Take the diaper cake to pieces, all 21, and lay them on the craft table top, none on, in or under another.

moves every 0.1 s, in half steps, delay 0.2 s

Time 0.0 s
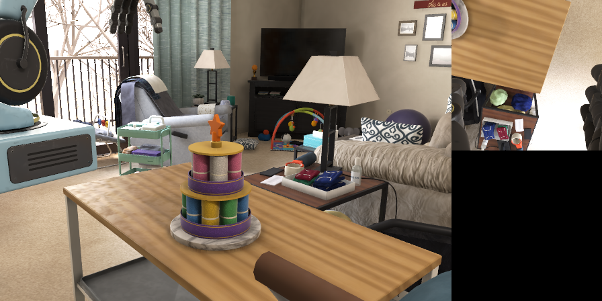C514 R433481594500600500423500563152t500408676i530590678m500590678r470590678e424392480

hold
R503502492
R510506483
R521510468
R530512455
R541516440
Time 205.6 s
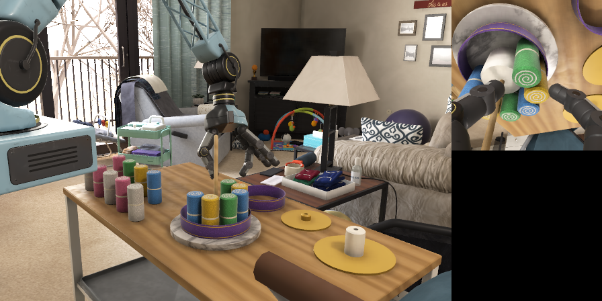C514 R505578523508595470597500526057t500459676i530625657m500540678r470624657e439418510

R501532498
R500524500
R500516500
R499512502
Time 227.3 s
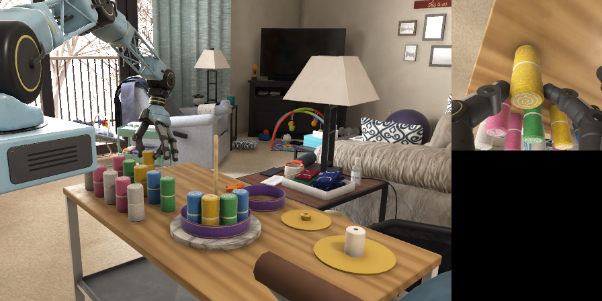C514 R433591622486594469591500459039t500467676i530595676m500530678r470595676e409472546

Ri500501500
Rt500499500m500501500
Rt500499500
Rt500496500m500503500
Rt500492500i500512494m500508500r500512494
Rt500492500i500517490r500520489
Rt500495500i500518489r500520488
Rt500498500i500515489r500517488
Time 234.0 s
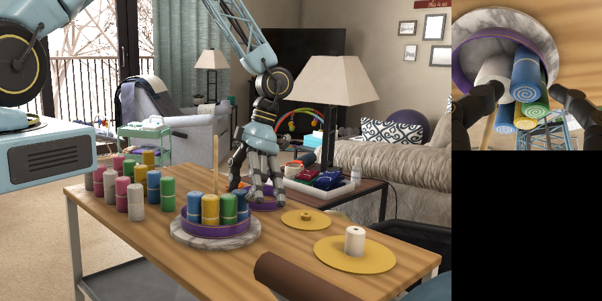C514 R514584502473595486546500411058t500458676i530625657m500540678r470623659e461427508

R500506500
hold
hold
hold
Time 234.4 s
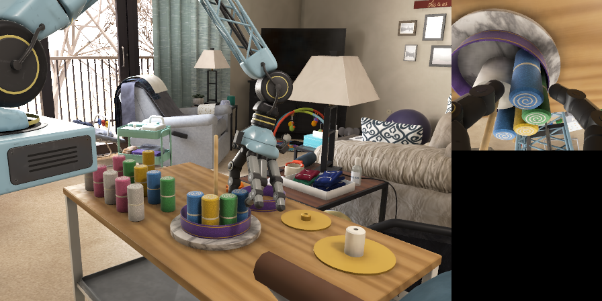C514 R514586502473595486546500411058t500458676i530625657m500540678r470623659e461429509

Rt500503500m500496500r500502498
Rt500505500m500495500
Rm500495500
Rt500505500m500495500
Rt500505500m500495500
Rt500505500m500495500
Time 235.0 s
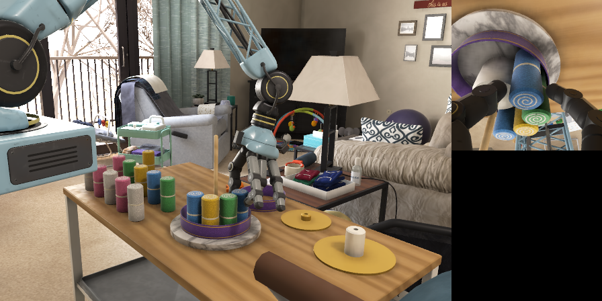C514 R514586502473595486546500411049t500462676i530625657m500535678r470622660e461429509

Rt500505500m500495500
Rt500505500m500495500
Rt500502499m500496499
Rt500505498i500495504m500491497r500500499
Rt500509497i500493506m500485495r500496504
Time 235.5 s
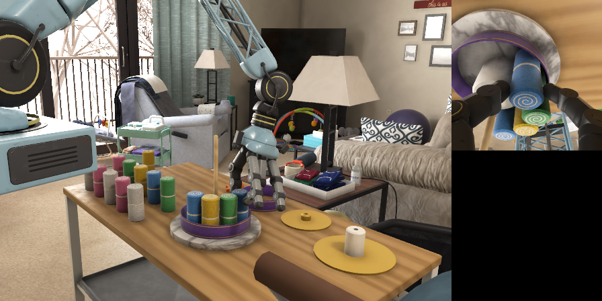C514 R514586502473595486546500411040t500467676i530625657m500530679r470622660e461429509

Ri500493506r500493506
Rt500510498i500492506m500485496r500493506
Ri500492506r500493505
Ri500492506r500494504
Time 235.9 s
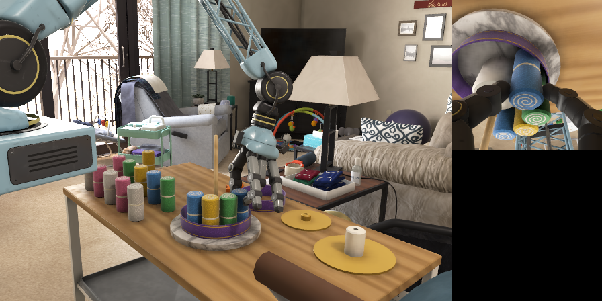C514 R514586502473595486546500411038t500468675i530618662m500529678r470616664e461429509

Ri500492505r500496502
Ri500492505
R500498500i500492505
R500492500i500492505
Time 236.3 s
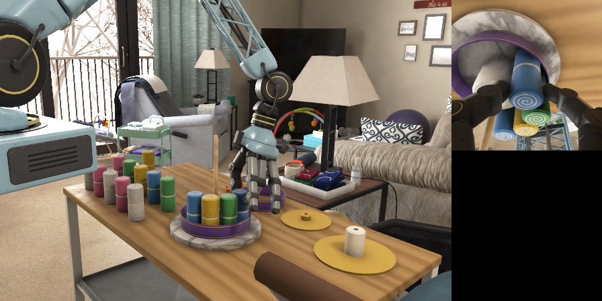C514 R514586502473595486546500411038t500468676i530608669m500529678r470604673e461429509

R500486500i500493504r500505497
R501474498
R501462498
R500448500
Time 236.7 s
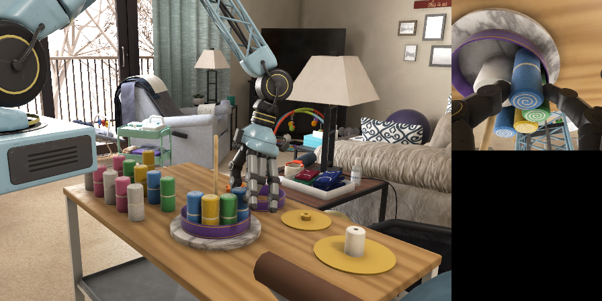C514 R514585502473595486546500411038t500468676i530599675m500529678r470604673e461429509

R497438500
R497426500
R499418502
R503416510499498502500
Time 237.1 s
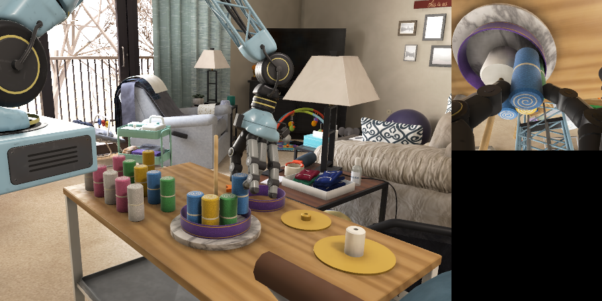C514 R514574502473595486546500411038t500468676i530598675m500529678r470607671e457422505

R511422523499494502500
R521444550499488502500
R529470573500482500500
R523492588500478500500
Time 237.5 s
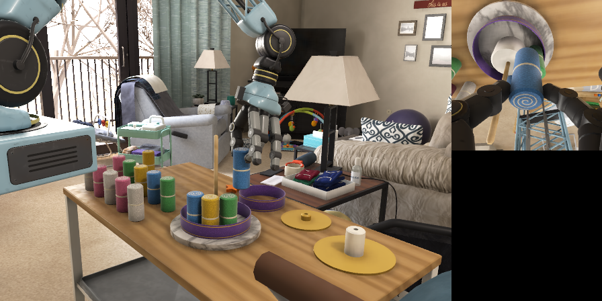C514 R515558505474595485548500413038t500468676i530598675m500529678r470607671e450414500

R507502589499476502500
R479500586500476500500
R457498583500476500500
R437496580500476500500e450500525
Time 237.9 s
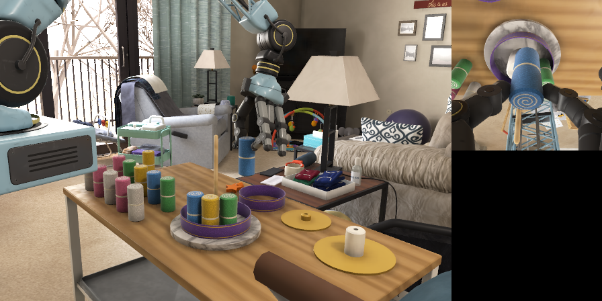C514 R518556520475595481559500420038t500468676i530598675m500529678r470607671e449418505

R429498577500476500500e448500524
R428500576502478501500e449498520
R429500574502478501500
R429500577502478501500
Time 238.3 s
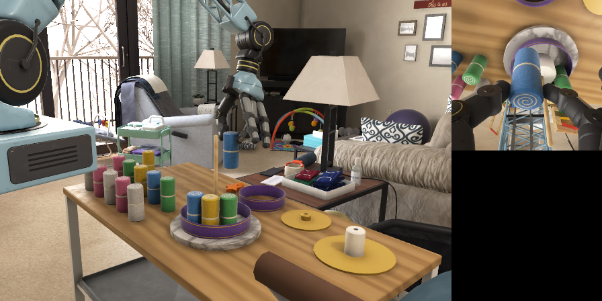C514 R506555538479595477574499432038t500468676i530598675m500529678r470607671e441419510

R427500580500476500500
R427500578500476500500
R428500576500476500500
R431498578500478500500
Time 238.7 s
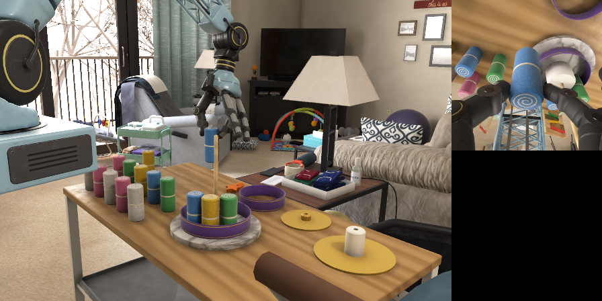C514 R492555553483595474583500445038t500468676i530598675m500529678r470607671e432419514

R433498580502478501500
R433500580502478501500
R435500576502476501500
R431500578500476500500
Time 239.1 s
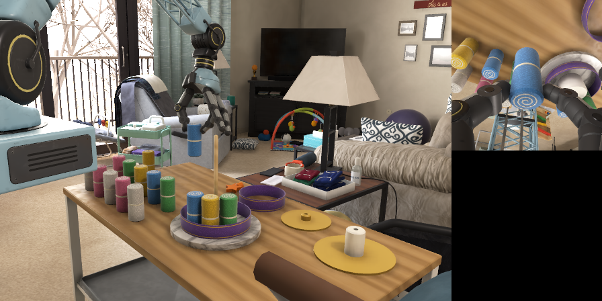C514 R478555569487595472591500459038t500468676i530598675m500529678r470607671e424422518

R430500580500478500500
R427498580500478500500
R430498580502476501500
R430498580502476501500
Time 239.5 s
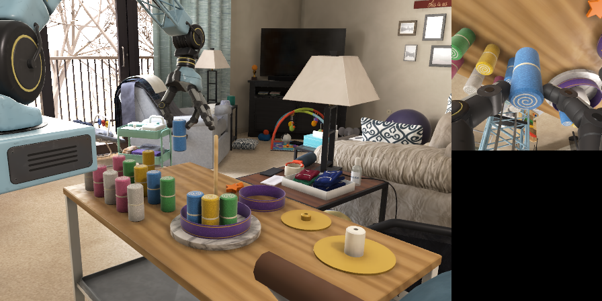C514 R464555585492595470597500474038t500468676i530598675m500529678r470607671e417426523

R431500578502478501500e463540530
R438514569500480500500e465544531
R450534552501484498500e476544530
R469562532
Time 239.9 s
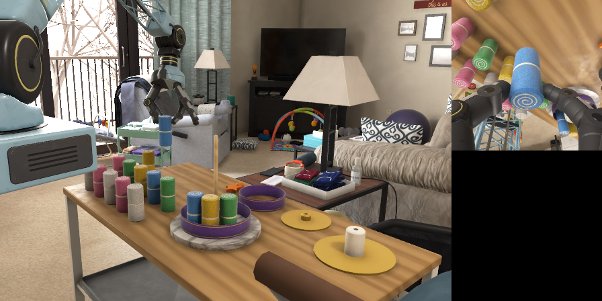C514 R451555601497595469599500490037t500468676i530598675m500529678r470607671e410433528

R487584515502496501500
R496592505
R502588501
R504574498
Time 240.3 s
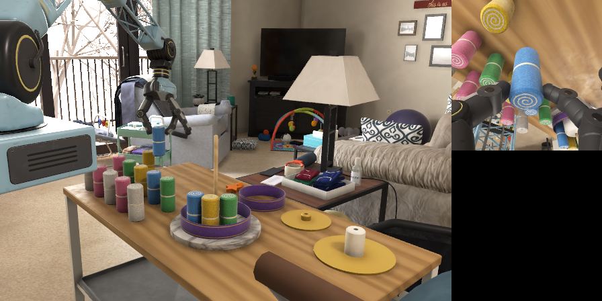C514 R445568607499595469600500496037t500468676i530598675m500529678r470607671e407443534

R504564498
R503552500
R501542498
R501528498
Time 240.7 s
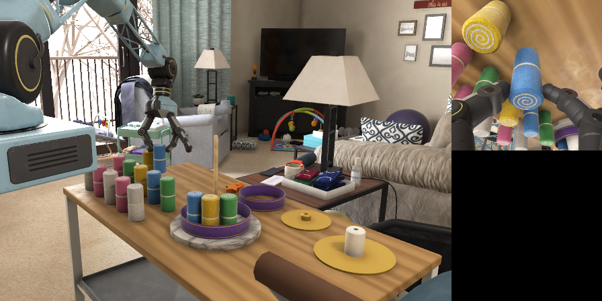C514 R445583607499595469600500496037t500468676i530598675m500529678r470607671e409452539

R501518498
R500508500
hold
hold
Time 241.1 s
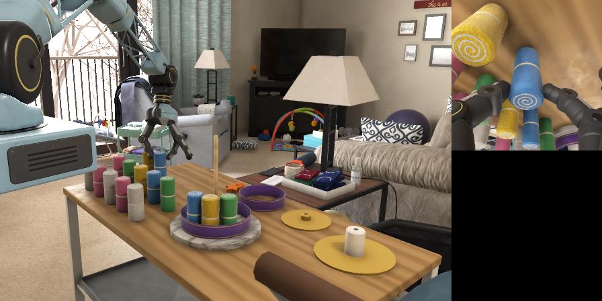C514 R445588606499595469600500496037t500468676i530598675m500529678r470607671e409456540

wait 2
R500500500
R500504500
R500506500
R502508501
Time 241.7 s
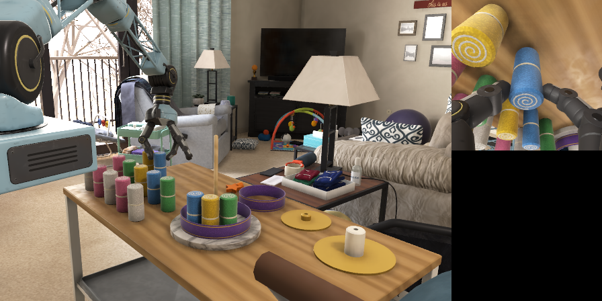C514 R445589606499595470600500496037t500468676i530598675m500529678r470607671e409456540

R500506500
R501508498
R500508497
R501508498
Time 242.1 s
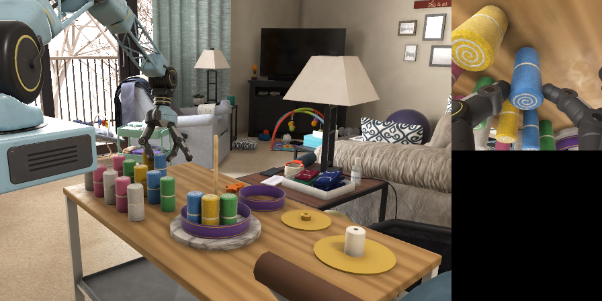C514 R445590607499595470600500496037t500468676i530598675m500529678r470607671e410457541

R500506500
R500500500
hold
hold
hold
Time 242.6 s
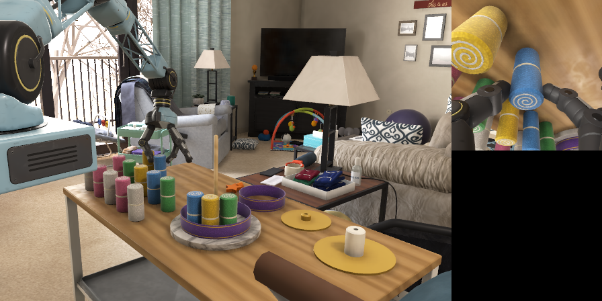C514 R445591607499595470600500496037t500468676i530598675m500529678r470607671e410457541

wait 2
Rt500509498i500499500m500487497
Rt500504499m500494499
Rt500499500i500501500m500499500
Ri500501500m500501500
Rt500499500
Rt500499500m500501500
Rt500498500m500502500
Rt500494500i500505497m500506500r500503498
Rt500491500i500514491m500509500r500508494
Rt500493500i500516490m500507500r500511492
Rt500496500i500516489r500508494
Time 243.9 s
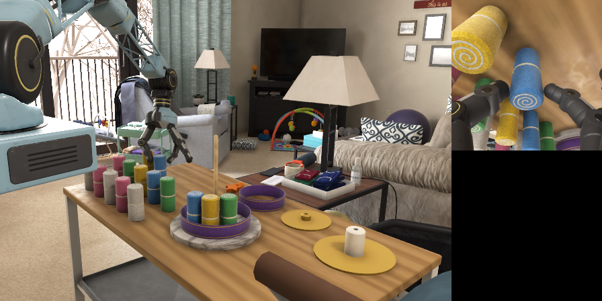C514 R445591607499595470600500496045t500465676i530599675m500533678r470608670e410457541

Ri500514490m500501500
Ri500510492r500505496
Rr500505496
Rr500505496
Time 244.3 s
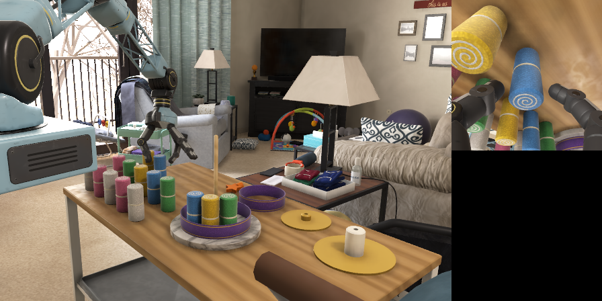C514 R445591607499595470600500496058t500458676i530620661m500539678r470617664e410457541

Rr500505495
Ri500501499r500504496
Rr500504496
R500494500r500503497
R500482500498500499500
R501466498
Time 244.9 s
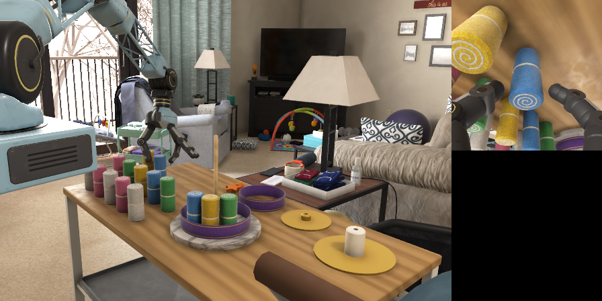C514 R445591607499595470600500496058t500458676i530624657m500539678r470620661e410457541

R500448497r500503497
R504434495502498501500r500503497
R511428488503496502500r500503497
R526432474505490504500r500503497
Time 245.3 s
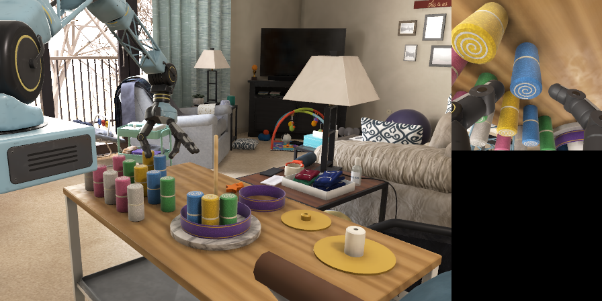C514 R445585606499595469600500496058t500458676i530625657m500539678r470619662e409454540

R547448452508480503500
R564464435511472505500
R575478423514468508500
R582484421514466508500r500506495
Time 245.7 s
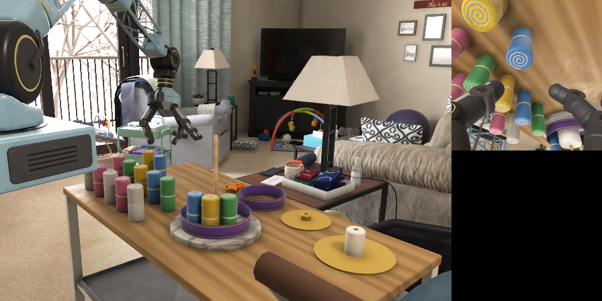C514 R449573603499596472600501501058t500458676i530625657m500539678r470616664e411441533

R580486420514466508500
R579488421516466509500
R583488419517466507500r500505496
R584490418517466507500r500505496
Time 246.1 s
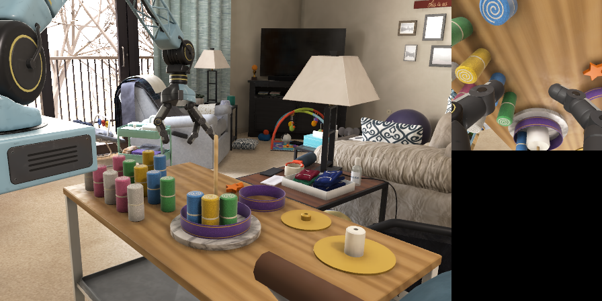C514 R465569587500598482596505527058t500458676i530625657m500539678r470617663e421426522

R581488418514466508500r500505496
R581490418514466508500r500504496e571464436
R584490418516466509500e555470444
R581490418516466509500e544478453
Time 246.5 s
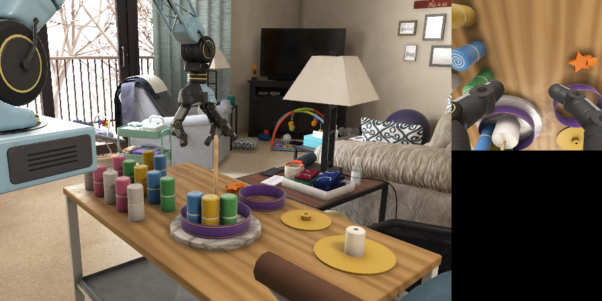C514 R480567573498600492588506547058t500458676i530625657m500539678r470621660e436416509

R581486418516466509500e537482460
R577486420516466509500e536486464
R573490420514468508500e548490461
R569496422513468509500e564496452
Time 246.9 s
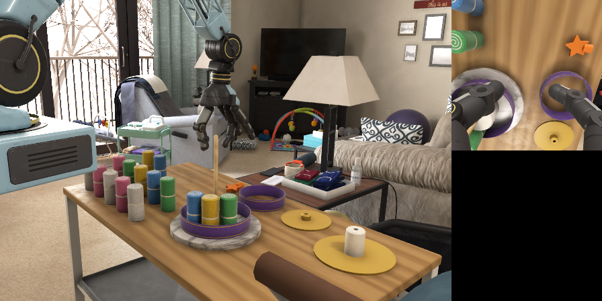C514 R498565555492600503571504570058t500458676i530625657m500539678r470624657e446411499

R565500414511468513500
R561500406509466514500
R555502399507466517500
R553504395507466517500
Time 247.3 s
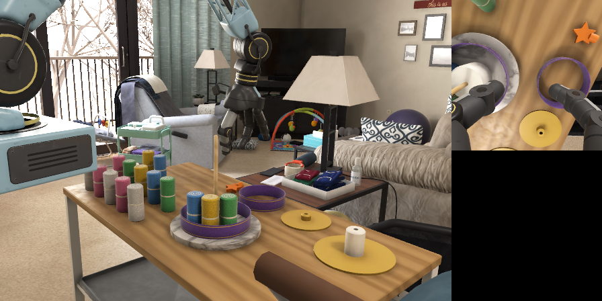C514 R510564541485599509556501583058t500458676i530625657m500539678r470624657e458410489

R550506393506466519500
R543506393505466516500
R526508403504470515500
R502510415503476512500e531510471
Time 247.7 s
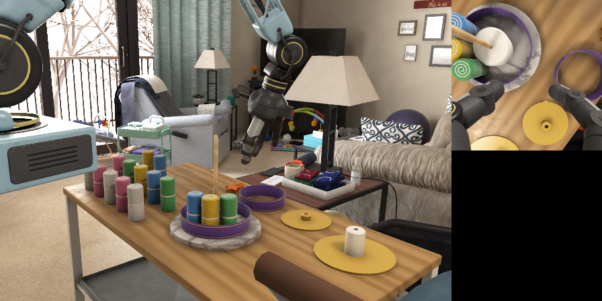C514 R522564518471595509531501595058t500458676i530625657m500539678r470624657e473412478

R469512431501484508500
R439512444501492506500
R420512457
R420514467
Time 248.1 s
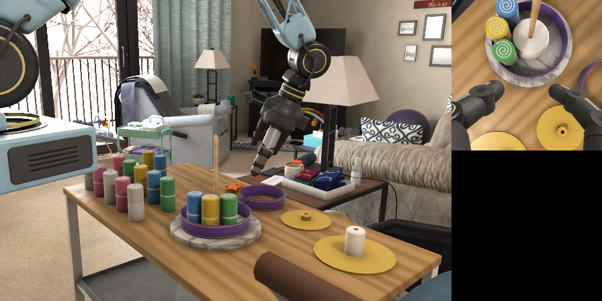C514 R523566500461592506514500599058t500458676i530625657m500539678r470624657e480413470

R441520479
R464528489
R486528495
R494522498
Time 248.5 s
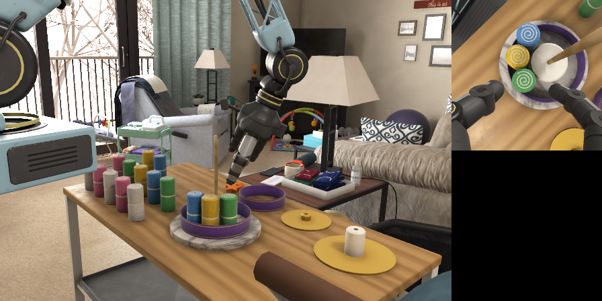C514 R508569493460592506513499599058t500458676i530625657m500539678r470624657e476409467

R497512500
hold
hold
hold
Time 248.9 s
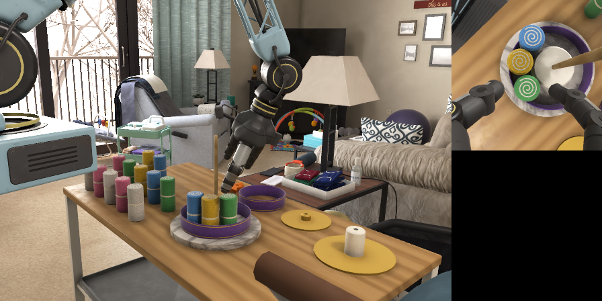C514 R506573493460592506513500599058t500458676i530625657m500539678r470624657e478411468

R500508500
R502518501
R502530501
R502534501
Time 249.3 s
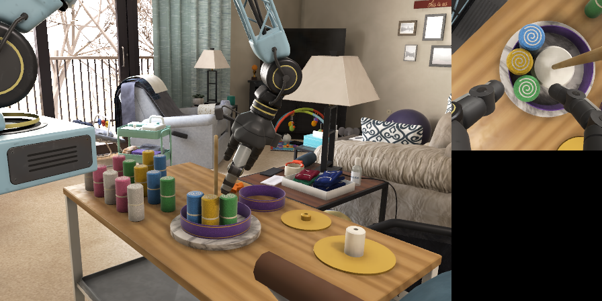C514 R506575493460592505513500599058t500458676i530625657m500539678r470624657e479411468

R499536502
R502536501
R502534501
R500528500
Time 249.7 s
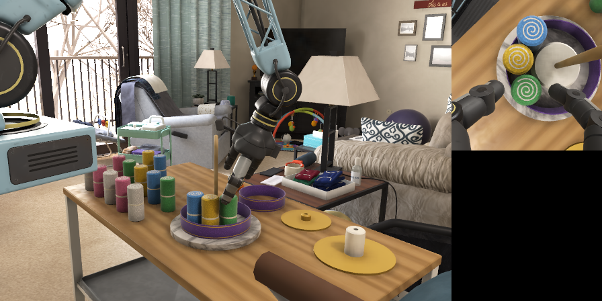C514 R506581493460591505513500599058t500458676i530625657m500539678r470624657e483415470

R500518500e506512512
R500512500e503508510
hold
hold
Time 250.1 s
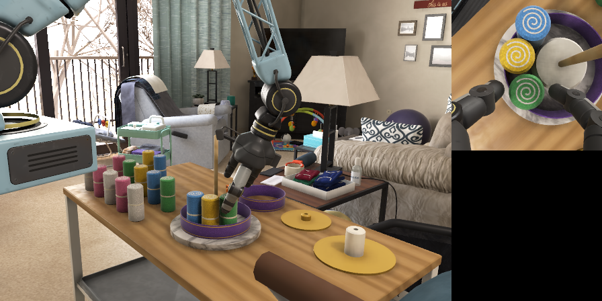C514 R506587493460591505513500599058t500458676i530625657m500539678r470624657e486419472

hold
hold
hold
Rt500503500m500496500
Rt500505500m500495500
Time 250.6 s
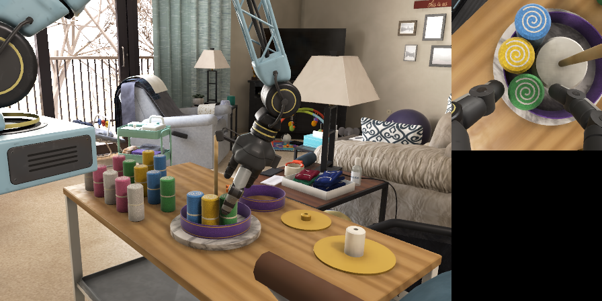C514 R507587493460592506513500599058t500458676i530625657m500539678r470624657e486420472

Rm500495500
Rt500505500m500495500
Rt500505500m500495500
Rt500505500m500495500
Rt500505500m500495500
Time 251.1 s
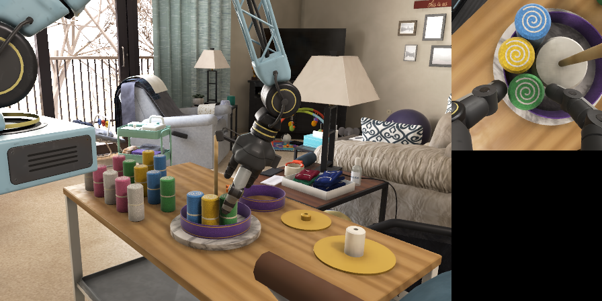C514 R507587493460592506513500599048t500463676i530625657m500534678r470624657e486420472

Rt500501500m500494500
Rt500503499i500499501m500494498r500499501
Rt500507498i500493505m500489496r500494505
Rt500511497i500493506m500486495r500493506
Ri500492506r500492506
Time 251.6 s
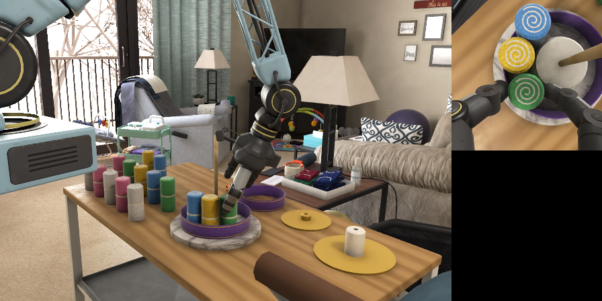C514 R507587493460592506513500599040t500466676i530625657m500529679r470624657e486420472

Rt500511497i500492506m500486496r500492506
Ri500492506r500492506
R500494500i500492505r500492505
R500486500i500492505r500492505
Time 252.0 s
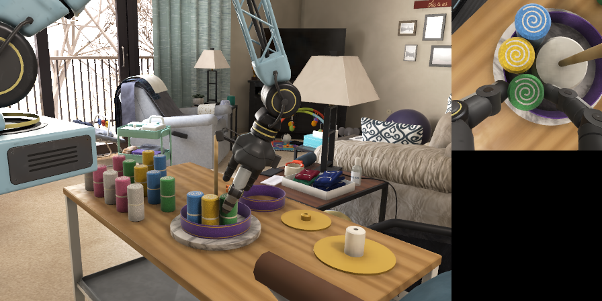C514 R507587493460592506513500599038t500467676i530615664m500528678r470616664e486420472

R500472500i500492505r500492505
R500462500i500492505r500492505
R500448500i500492504r500492505
R498436499i500493503r500492504
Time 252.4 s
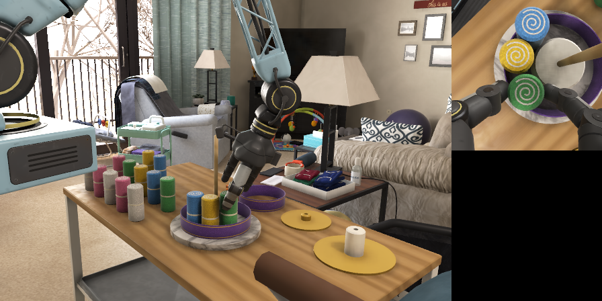C514 R507584493460592506513500599038t500467676i530606671m500528678r470606670e485418472

R498424499
R502418501i500496502
R511418508
R525426513499498502500
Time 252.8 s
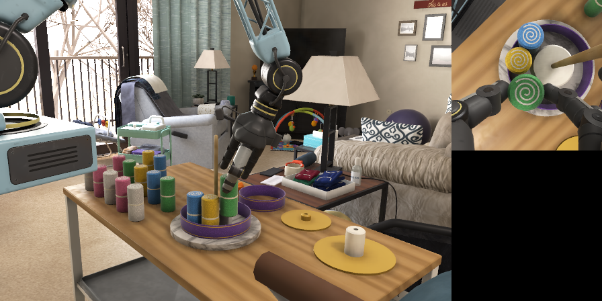C514 R506572493461592506513500599038t500467676i530597675m500528678r470597676e477410468

R550450526
R573476543e522524524
R573494560e531536535
R556500573e526536539
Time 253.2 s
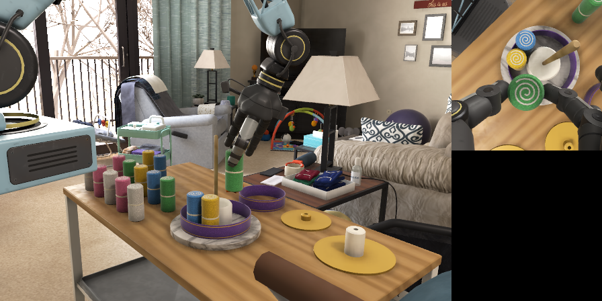C514 R511558496461592505513500599038t500467676i530594676m500528678r470596676e471404465

R521500587
R497500599
R480500606
R474500604
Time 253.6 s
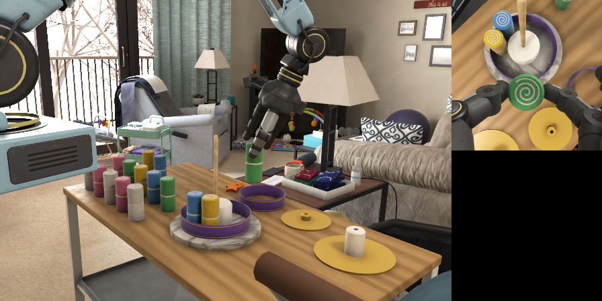C514 R522557509460591505512500599038t500467676i530594677m500528678r470596676e476411473

R461500598
R450498592
R433494585
R425494579e459492532
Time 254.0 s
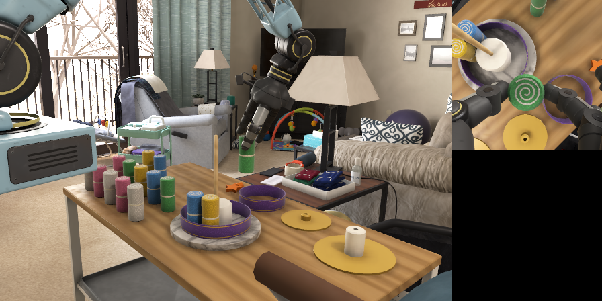C514 R517557530460591504512501599038t500467676i530594677m500528678r470596676e474415481

R421494576
R421496576
R422496577
R424498578
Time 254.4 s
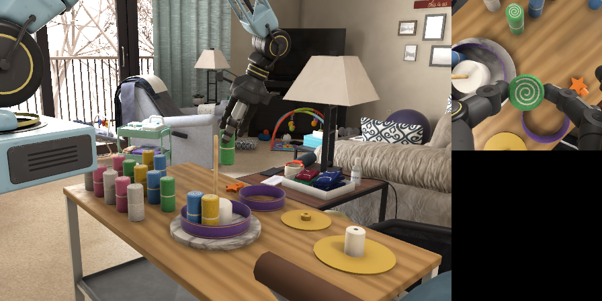C514 R503556546460591505512500599038t500467676i530594677m500528678r470596676e467414488

R421496579
R419498577
R419500577e460506535
R419502577
